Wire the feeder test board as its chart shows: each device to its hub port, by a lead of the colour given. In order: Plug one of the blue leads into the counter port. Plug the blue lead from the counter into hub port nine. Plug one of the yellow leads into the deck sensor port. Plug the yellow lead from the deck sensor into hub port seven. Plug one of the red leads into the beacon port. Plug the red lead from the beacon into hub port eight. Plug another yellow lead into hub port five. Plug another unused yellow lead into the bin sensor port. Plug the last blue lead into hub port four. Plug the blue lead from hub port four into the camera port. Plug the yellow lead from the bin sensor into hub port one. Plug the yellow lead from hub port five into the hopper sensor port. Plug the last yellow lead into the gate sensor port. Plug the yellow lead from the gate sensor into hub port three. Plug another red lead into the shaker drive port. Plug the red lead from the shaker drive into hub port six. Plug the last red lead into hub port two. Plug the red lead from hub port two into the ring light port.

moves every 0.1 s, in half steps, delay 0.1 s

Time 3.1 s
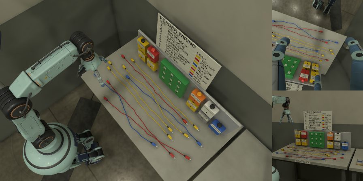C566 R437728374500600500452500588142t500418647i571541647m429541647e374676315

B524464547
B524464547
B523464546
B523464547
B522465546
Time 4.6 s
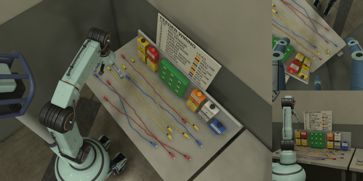C566 R453728380500600500422500563142t500418647i571541647m429541647e419676300

hold
hold
R496502502503504502500
R490504508510510507500
R481506514517516511500
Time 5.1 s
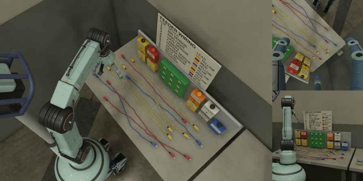C566 R452728380499600502424498565142t500418647i571541647m429541647e419676300

R473506518522522514500
R468504522527530520500
R465498527533538527500
R465492532537548531500
R468486534540556538500
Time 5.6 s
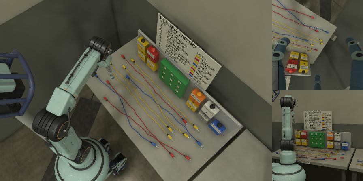C566 R443729388484593532452464580142t500418647i571541647m429541647e415674290

R474476536544566546500
R489468531545576551500
R507464522543584558500
R531462511543592565500
R561468495546604571500
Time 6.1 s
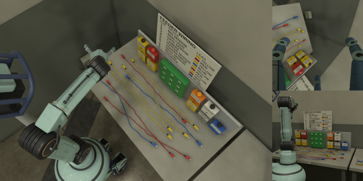C566 R441721397483566574527431567142t500418647i571541647m429541647e407673278

R593484473545610573500
R622510446542616574500
R641540425535616566500
R648568406526614555500
R644588391515610546500
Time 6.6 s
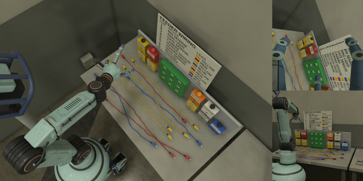C566 R472722385538539584590465475142t500418647i571541647m429541647e395675267

R635604376506608538500
R614606367497602527500
R588604359490596519500
R563594354486590514500
R538582355481584511500
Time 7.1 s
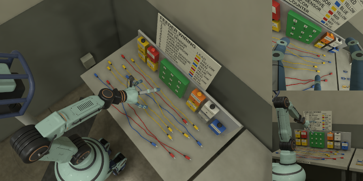C566 R504749348580555526539487409142t500418647i571541647m429541647e400674276

R517570358477580509500
R500558366477574506500
R486542380476564503500
R477530394477558502500
R472518412478550500500
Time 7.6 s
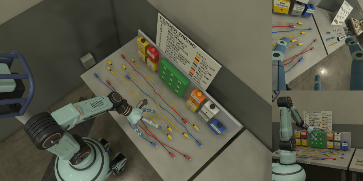C566 R505765311572558463477470407142t500418647i571541647m429541647e410673287

R471512428478540500500
R474506445483530501500
R479502460487524501500
R486500474491516499500
R495502489
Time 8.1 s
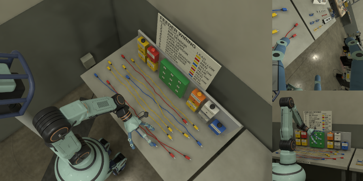C566 R498767294557551436451458424142t500418647i571541647m429541647e415674292

R498502499497502501500
R500500500
hold
hold
hold
R510506499t500506500i495497500m505497500
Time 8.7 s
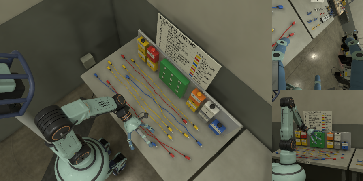C566 R497767293556550434450457425142t500418647i571541647m429541647e417674294

R523514501t500512500i490494500m510494500
R539526502t500511500i490494500m510494500
R554534505t500509500i491495500m509495500
R572544504t500506500i491495500m509495500
R584550507t500505500i491495500m509495500
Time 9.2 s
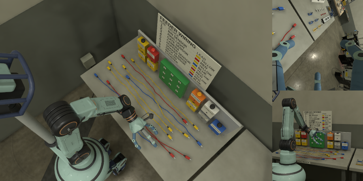C566 R505772293555550433450456425121t500431647i559534647m441534647e424676300

R589552511t500505500i491495500m509495500
R589550514t500507500i491495500m509495500
R589546518t500508500i491495500m510495500
R588544520t500508500i490494500m510494500
R590546519t500508500i490494500m510494500
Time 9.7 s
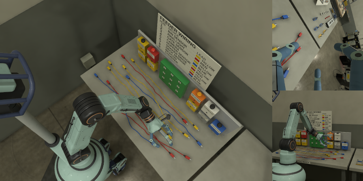C566 R529785296555550433449456426093t500442647i545526647m455526647e446686311

R589548518t500508500i490494500m510494500
R588548520t500508500i489494500m511494500
R585544520t500511500i489494500m511494500
R585546520t500512500i489493500m511493500
R583550519t500512499i495497499m505497499
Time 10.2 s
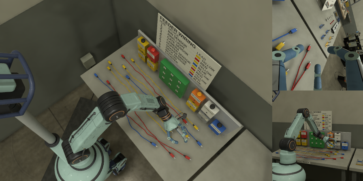C566 R555799302555550433449456426056t500457647i528516647m472516647e469706319

R572550511t500513499i494497499m505497499
R558546503t500513500
R540536498t500505499i491495497m509495497
R525526495t500503500i499499500m502499500
R509512497t500507498i492495497m508495497
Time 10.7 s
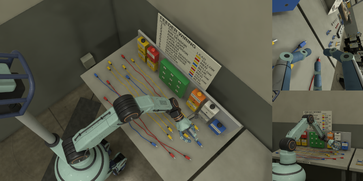C566 R570811303555550433450456426033t500474646i520512646m480512646e478718321

Rt500516494i484491492m515491492
Rt500502500i499499500m502499500
Rt500495503i509505504m492505504
Rt500492504
hold
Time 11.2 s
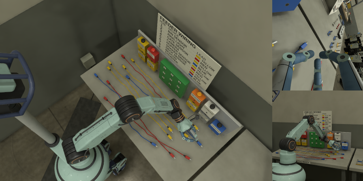C566 R571812303556550434450457425019t500480645i514508644m486508644e479719321

R502500501
hold
hold
hold
R513504499
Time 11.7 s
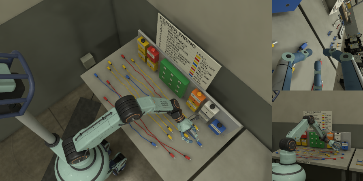C566 R571812303556550434450457425031t500476647i521512647m480512646e479719321

R525512495
R536526493
R542540492
R534552492
R522556493
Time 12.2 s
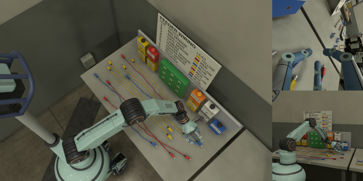C566 R579819301555550433450456425032t500476647i521512647m480512646e484727320

R509548497
R504536498t500504500i496498500m503498500
R500522500t500506498i494496498m506496498
R498512499t500505500i496498500m504498500
R498506499t500504500i496498500m503498500
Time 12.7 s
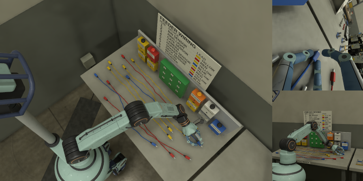C566 R581829300556550434450456425023t500481646i517510646m483509646e488736320

R500504500t500505499i494497498m506497498
R500504500t500511495i486492493m514492493
Rt500508496i490494495m510494495
Rt500507497m507493496
R500496500t500507497m506491496
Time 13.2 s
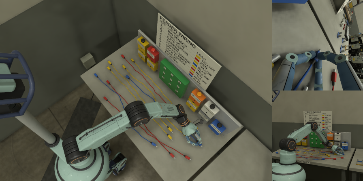C566 R581829300556550434450457425008t500486645i507504642m489510645e488737321

R501490498t500509496i495497497m509489494
R499480497t500511494i493496496m511488492
R499468497
R500456500
R502450501t500511495i495497497m511488492
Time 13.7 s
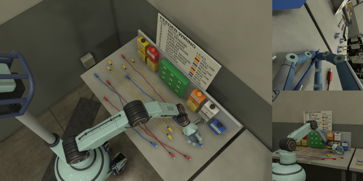C566 R581824300556550434450457425007t500486645i505503641m489509645e487734320

R502456501
R500468500500500500500
R500482500
hold
Rm511487492
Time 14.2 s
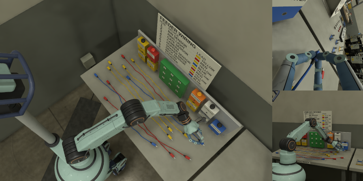C566 R581816300556550434450457425007t500486645i505503641m489509645e485727319

hold
hold
hold
R496486495m510486492
R489472491500496500500
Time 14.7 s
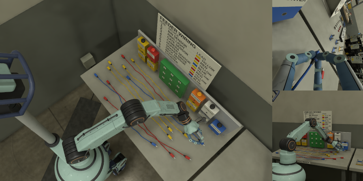C566 R581815300556550434450457425007t500485646i505503641m488508645e485727319

R482462483500486500500
R477456480498478499500
R474454478498470499500
R472456477498466499500
R471456476499464497500t500513493m512486491
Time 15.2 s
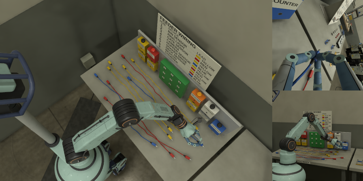C566 R576804296568549445465456417007t500485646i504502641m488507645e478713314

R471456476499462497500i497498498m511486492
R472456474498464499500i498498498
R473454472498464499500m511486491
R474458473499464497500i497497498m512485490
R477466477499464497500i498498499m511486491
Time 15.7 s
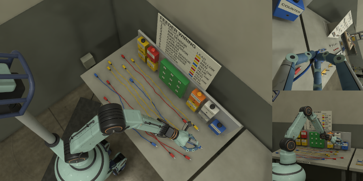C566 R569792289584546471494456411007t500485646i504502641m487507645e465695303

R484476485498470499500
R491484489500478500500t499514493i497498498m512485490
R496492495501486498500t499513493i499499499m511486491
R499498497500490500500t499513493
R500500500500494500500t499513493
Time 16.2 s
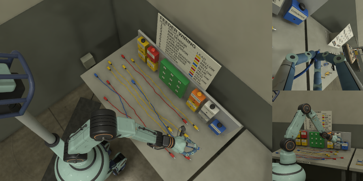C566 R565787287589545489512456411007t500485646i504502641m487507645e458689295

hold
R500500500500496500500
R502500501498494499500
R505504503499490497500
R508510506501484498500t499513493i500499500m512485490
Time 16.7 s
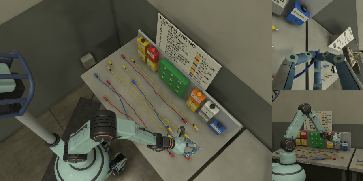C566 R566787287589545493516455412007t500485646i504502641m487507645e458689294

R514518507501476498500
R522526510499470497500
R528534516499466497500t499514492i499499499m513484489
R532538521501464498500t499516492i496498498m515483488
R532540524501462498500t499518490i494496496m517482486
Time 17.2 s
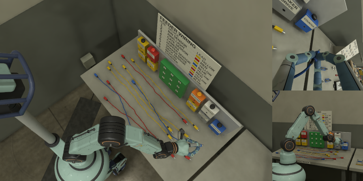C566 R571794291589543516537455419007t500485645i504502641m487507645e466694290

R534540525502462497500t499519490m518481485
R536542526502462497500t499519489
R536544526502462497500t499518490m518481484
R539544528502462497500t499517490
R541544532502464497500
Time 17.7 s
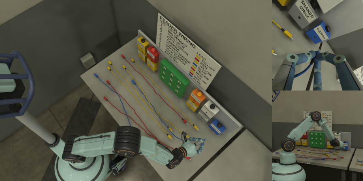C566 R580805299579541546561455435006t500486645i504502641m487507645e480707283

R546544535501474498500
R549542538500486500500
R539532531t499517490i495497497m517481485
R527520520501498498500
R513508509t499517490i496497497
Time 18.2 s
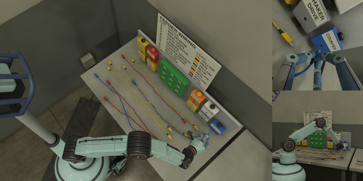C566 R591816308570540559571455446006t500486645i504502641m487507645e491724282

Rt499512493i502501501m512485490
Rt499512494i503501502m512485491
Rt499514493m513485490
Rt499514493
R503500502497500501500t499511495i497499498m511489493
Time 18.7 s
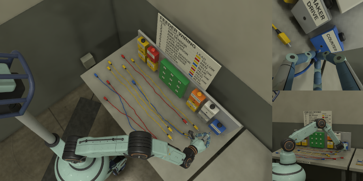C566 R592816309571539559571454446008t500485645i506502642m488507645e492726282

R518498512494498506500t499509496i499500499m509491495
R531498518492494509500t499509496
R524500514t499509496i502501501m508489494
R510498507t499509496i499500500m509490494
R507498504
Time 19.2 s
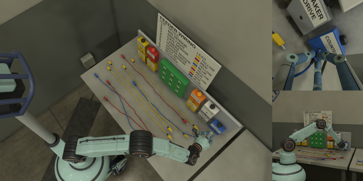C566 R597816311567545559574455450008t500485646i506503642m488508646e493728283

R506498506
R506500506499500502500
R507500504t499509495i502501500m508489493
R507500504t499511494i499500499m510488492
Rt499513493i494497496m513487490
